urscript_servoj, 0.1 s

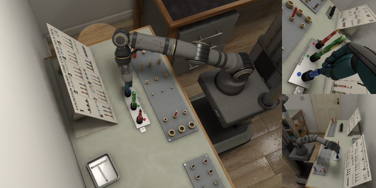R joints 10 51 -34 38 63 104 -99, 560 -93 969, -1 0 -100, 26 97 0, 2, tips 13 32 104, 18 45 105, 3 48 105. Torso joints 435. Base. Camera 776 476 2148, -19 -39 -90, -92 38 3
servoj([0.1746, 0.8985, -0.5998, 0.6608, 1.0975, 1.8152, -1.7282])
rq_move(247)
set_thumb([0.013, 0.032, 0.104])
set_index([0.018, 0.045, 0.105])
set_middle([0.003, 0.048, 0.105])
set_torso([0.435])
set_base([0.000, 0.000, 0.0000])

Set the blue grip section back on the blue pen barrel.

servoj([0.1670, 0.8898, -0.6023, 0.6830, 1.0934, 1.8091, -1.7379])
rq_move(255)
set_thumb([0.013, 0.042, 0.100])
set_index([0.017, 0.040, 0.102])
set_middle([0.004, 0.041, 0.101])
set_base([0.000, 0.000, 0.0001])
